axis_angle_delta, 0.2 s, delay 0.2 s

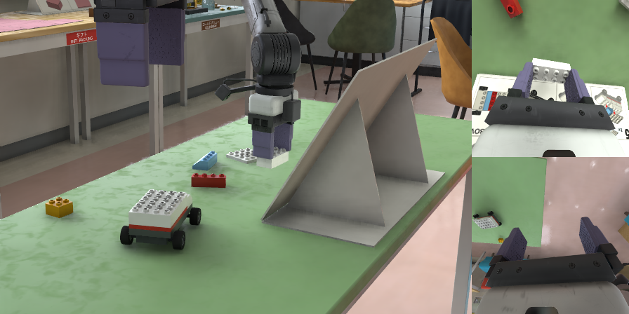R 401 -382 1044, 0 0 -100, 0 -100 0, 94. L 413 312 772, 0 0 -100, 36 93 0, 57. Base. Camera 602 -986 1151, -19 94 -29, 98 20 2

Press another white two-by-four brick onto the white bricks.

right position: 0.0 0.0 0.0
left position: -3.8 -8.1 1.3; rotation: 0.01 -0.01 1.00 5.7; gripper: 4.7
base: 0.0 0.0 0.0
